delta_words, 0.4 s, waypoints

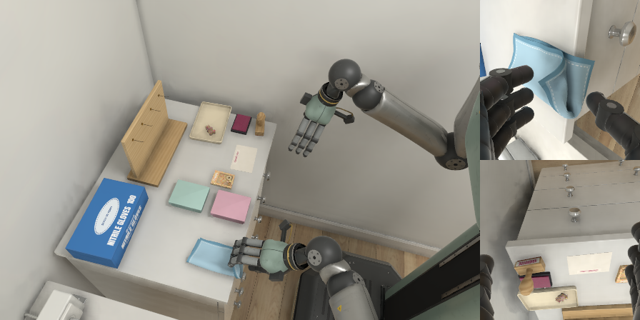R 217 788 682, -24 97 7, -26 0 -97, 126, tips 0 -75 145, 23 74 147, 0 74 147, -23 74 147. L 44 880 316, -68 71 18, 69 70 -19, 51, tips 0 35 145, 23 -33 147, 0 -33 147, -23 -33 147. Camera 1714, 3 81 59, 100 -4 0

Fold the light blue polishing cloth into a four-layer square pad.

R right 0 L left 15 down 15 away 3 tipaway 0 open 9t500506500i500495500m500495500r500494500
